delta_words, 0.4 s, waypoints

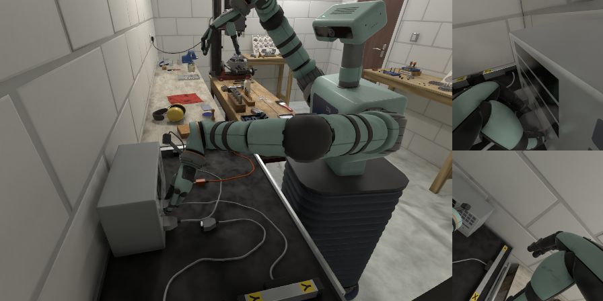R -13 103 752, 0 100 0, -100 0 -9, 81, tips 13 -10 103, 18 89 104, 3 89 105. L -147 422 436, -55 82 -14, -25 0 97, 15, tips 12 -20 104, 13 -58 105, 5 -37 53. Base. Camera 468, 0 51 86, 100 -1 0

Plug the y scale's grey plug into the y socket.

R right 0 L right 2 tipaway 0 close 14t502491498i501510497m500500500 B500500500
